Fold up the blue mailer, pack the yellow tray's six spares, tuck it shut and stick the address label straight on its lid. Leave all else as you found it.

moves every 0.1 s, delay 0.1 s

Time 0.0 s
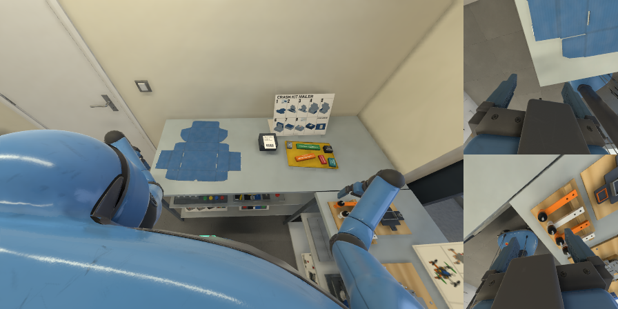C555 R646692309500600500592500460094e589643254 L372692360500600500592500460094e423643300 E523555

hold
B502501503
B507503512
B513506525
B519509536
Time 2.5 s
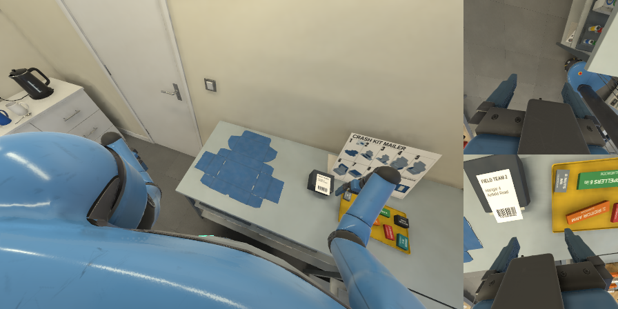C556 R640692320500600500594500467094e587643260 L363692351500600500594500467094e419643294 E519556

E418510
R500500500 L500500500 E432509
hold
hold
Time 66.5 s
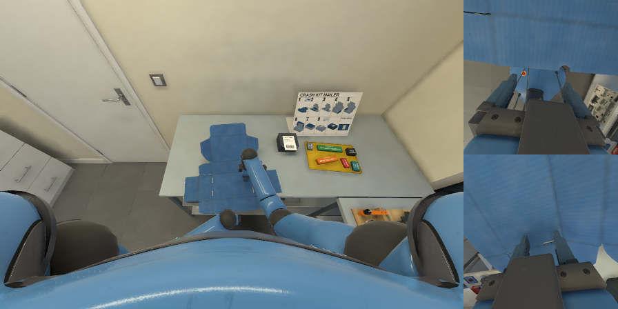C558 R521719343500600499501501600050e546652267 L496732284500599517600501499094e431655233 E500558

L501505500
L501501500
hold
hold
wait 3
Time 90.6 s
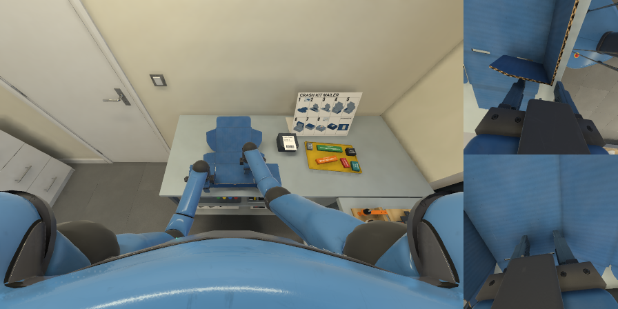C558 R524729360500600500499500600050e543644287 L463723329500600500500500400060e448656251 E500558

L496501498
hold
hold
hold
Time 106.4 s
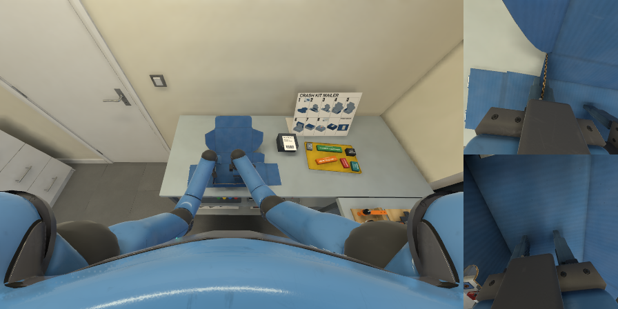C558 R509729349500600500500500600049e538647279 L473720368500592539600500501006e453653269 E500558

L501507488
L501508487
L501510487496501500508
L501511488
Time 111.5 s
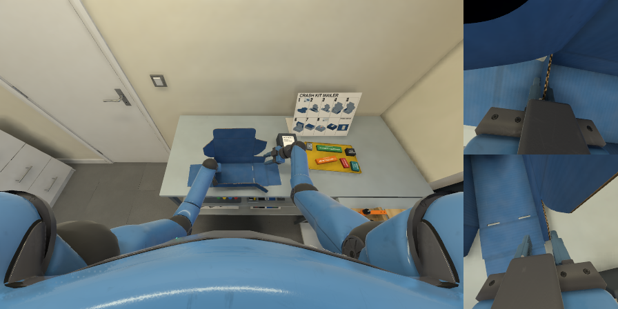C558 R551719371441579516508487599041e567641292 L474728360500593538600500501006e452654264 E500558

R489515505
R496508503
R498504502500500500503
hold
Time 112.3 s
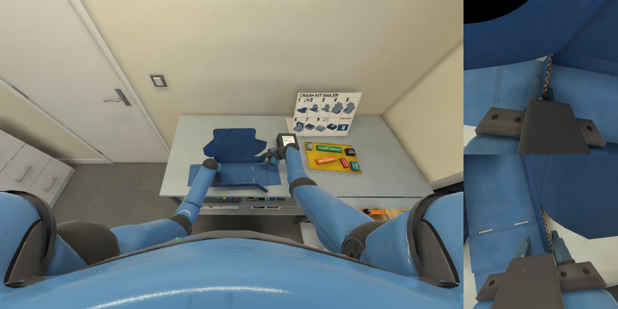C558 R548723372441579516509487599044e566640295 L474728360500593538600500501006e452654265 E500558

R500502502
hold
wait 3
R500502503
R500503504
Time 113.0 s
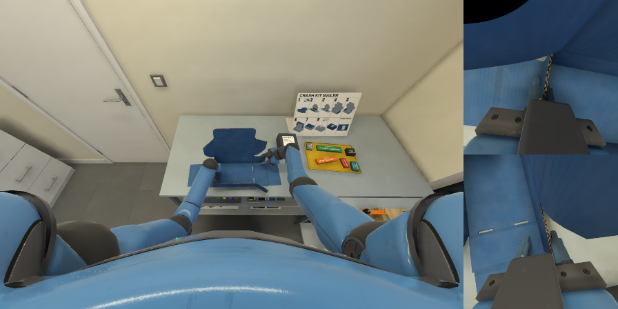C558 R548723372441579515508487599041e566639295 L473728360500593538600500501006e452654265 E500558

R500503505
hold
hold
hold
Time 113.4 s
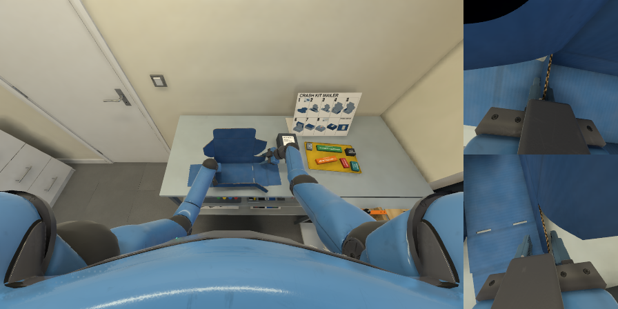C558 R548723373441579515508487599041e566638296 L473728360500593538600500501006e452654265 E500558

R500501499
R500501495500500500500
R501501490502501500500
R502500486504503499500
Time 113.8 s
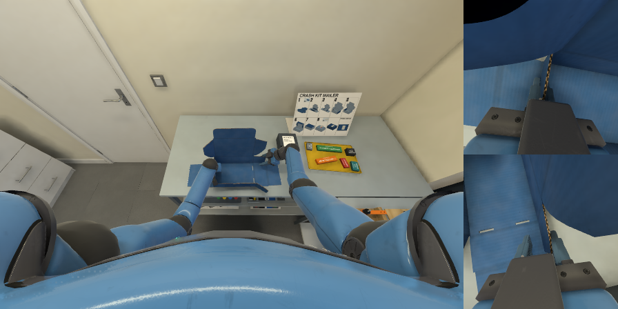C558 R548723370442579517509486599041e565642290 L473728360500593538600500501006e452654265 E500558

R500501482505504495500
R498502482506504491500
R494502483506504489500
R491501485506503488500
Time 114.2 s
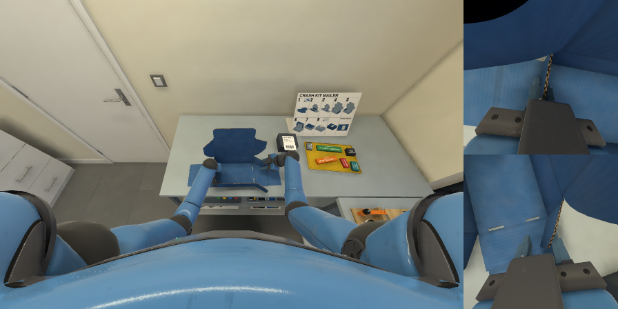C558 R547722361453584527513476596041e559652271 L473728361500593538600500501006e452654265 E500558

R490501487506502487500
R488501488505502486500
R486501491504502486500
R484502494504501486500
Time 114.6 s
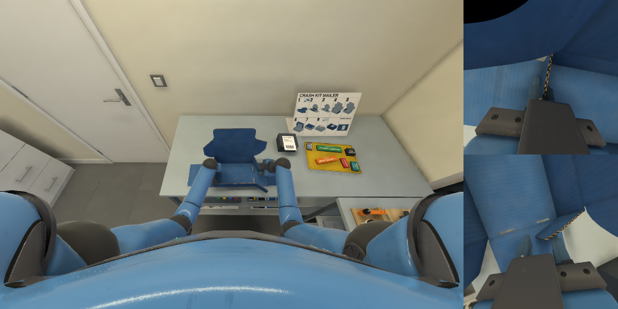C558 R542722355472589536509465593041e554656257 L473728361500593538600500501006e452654265 E500558

R482502497504500486500 L500511501
R480501499504500487500
R480500503503500487500
R480500507501500488500
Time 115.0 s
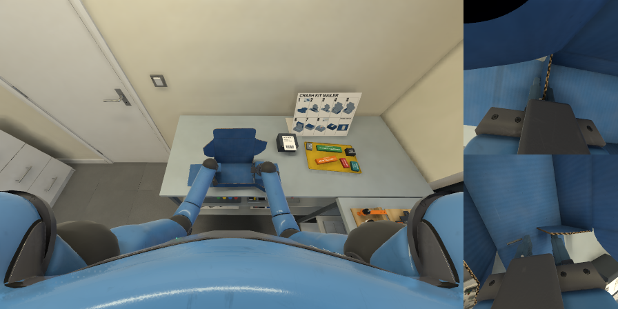C558 R534722354492591541502459591041e552656253 L474728361500593538600500501006e452654265 E500558

R481500511500500492500
R482500514
R484501517500499499500
R487501518
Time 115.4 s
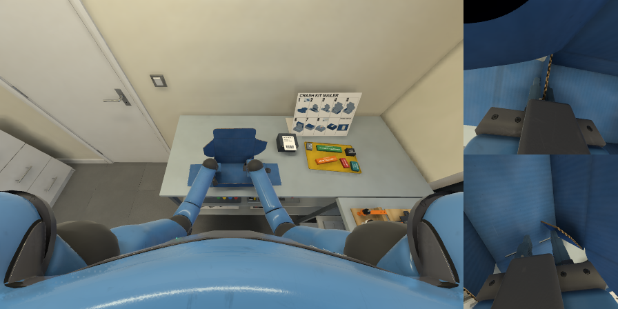C558 R526722359499591542498458591040e549655260 L474728360500593538600500501006e452654265 E500558

R492501515
R496501510
R498501506
hold
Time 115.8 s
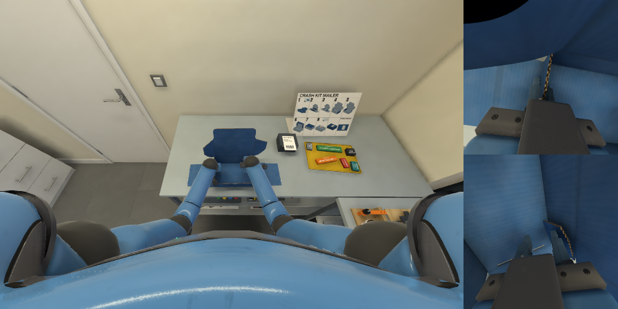C558 R524722363499591542498458591040e547654264 L474728360500593538600500501006e452654265 E500558

hold
R502501498500501500500
R505501493500502500500
R512502487
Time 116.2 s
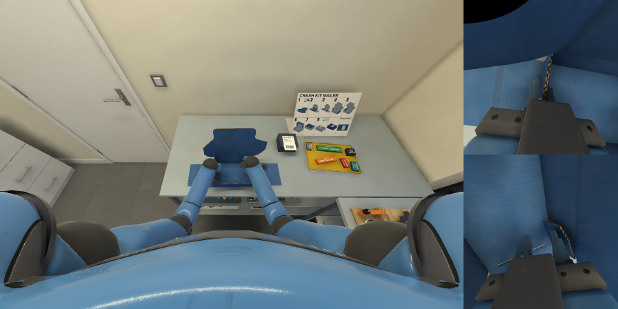C558 R524721361499591542499458591040e548654262 L474728360500593538600500501006e452654265 E500558

R518503484499501501500
R523503486499501506500
R524503491499500511500
R524503498497500514500
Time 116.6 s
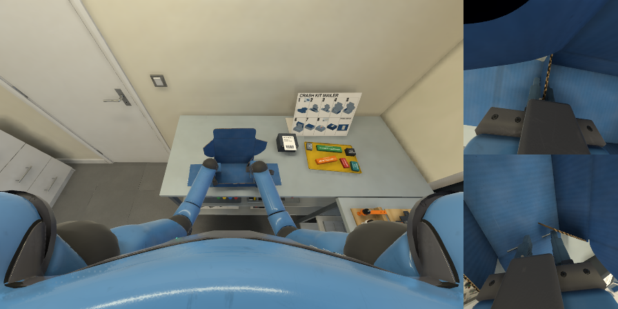C558 R534722354491591541504459591040e552656253 L474728361500593538600500501006e452654265 E500558

R523502503496500515503
R523502504494499513503
R524502502493498509495
R524503495491498501500
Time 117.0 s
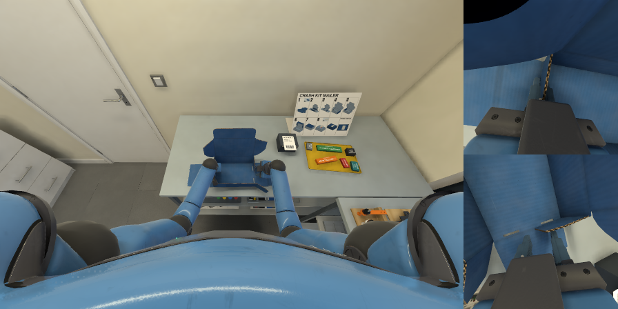C558 R544722354473590534510467594043e555656256 L474728360500593538600500501006e452654265 E500558

R523504485488498493489
R523502481488498489500
R523502479488497488488
R520502475489498489500
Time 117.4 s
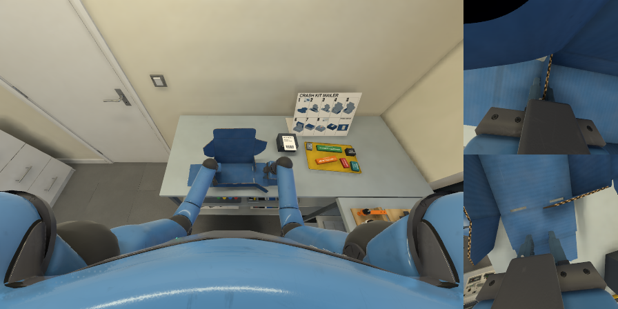C558 R554723345484597517503483599031e555655257 L474728361500593538600500501006e452654265 E500558

R517501472491499491500
R513502470493499493500
R510502469493499495500
R509502468494500496503
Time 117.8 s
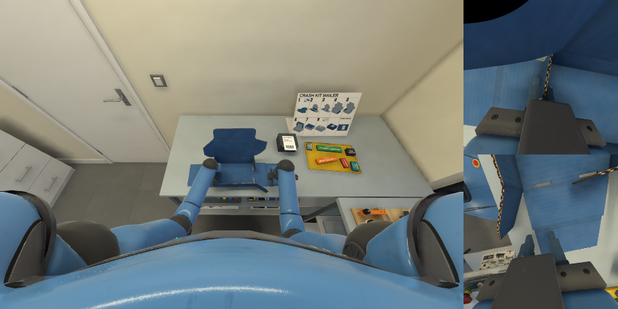C558 R560723331495600506500494600031e554656250 L474728361500593538600500501006e452654265 E500558

R508502469494500496500
R503501469495500497500
R496500471497500498500
R490501472498500499496
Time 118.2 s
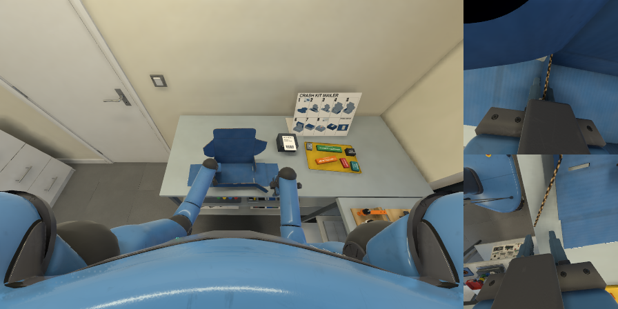C558 R561723317499600500500500600034e553656239 L474728360500593538600500501006e452654265 E500558

R486501475499500499497
R478502485
R472502495500500500508
R470501505
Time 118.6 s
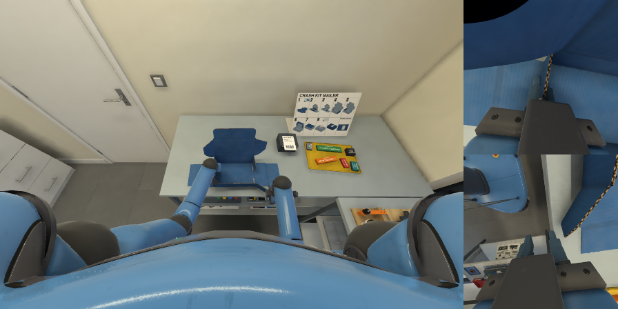C558 R552723309500600500500500600030e554656231 L474728361500593538600500501006e452654265 E500558

R472500510
R479500510
R487501507
R493501504
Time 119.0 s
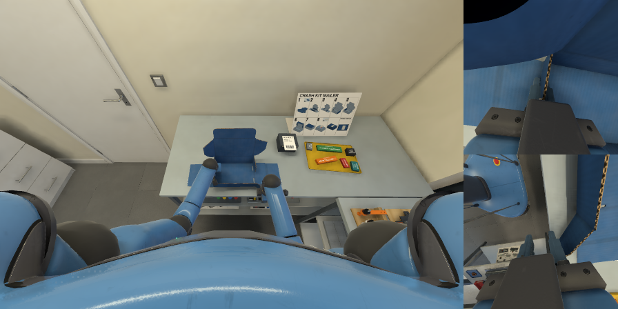C558 R543723311500600499500501600032e555656234 L474728360500593538600500501006e452654265 E500558

R498501503
hold
hold
hold
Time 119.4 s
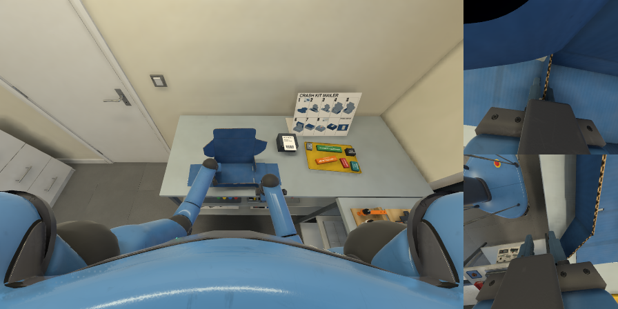C558 R542723312500600500500500600032e555656234 L474728360500593538600500501006e452654265 E500558

hold
hold
R500500502
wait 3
R503501504499500500504
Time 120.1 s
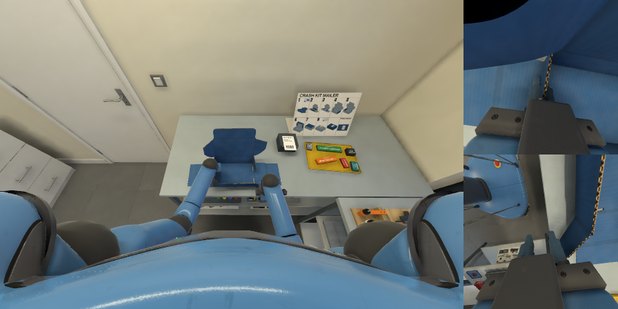C558 R542723311500600500500500600032e555656234 L474728360500593538600500501006e452654265 E500558

R506501506
R510501510
R512502513500500500503
R512502517
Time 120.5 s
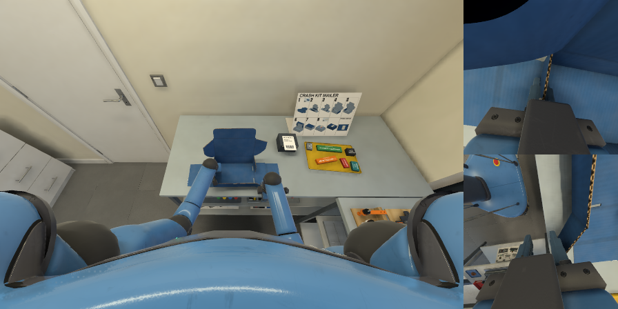C558 R546723315499600499500501600040e554656237 L474728360500593538600500501006e452654265 E500558

R510502520500500500504
R507501520
R504500520500500500517
R499500521
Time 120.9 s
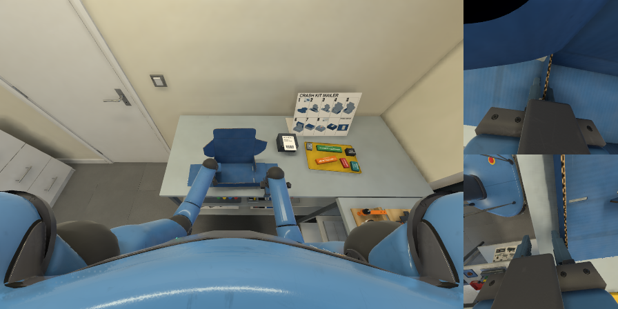C558 R550723322499600499500501600058e554656244 L474728360500593538600500501006e452654265 E500558

R495501520500500500516
R491501518
R487501515
R484501513
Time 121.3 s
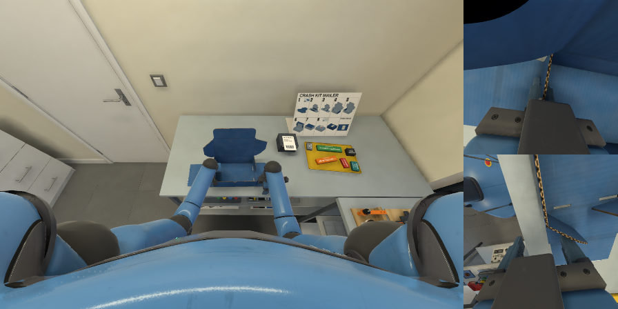C558 R546723329499600499500501600074e553656251 L474728360500593538600500501006e452654265 E500558

R482502511
R481502509
R480501508499500500497
R481500506
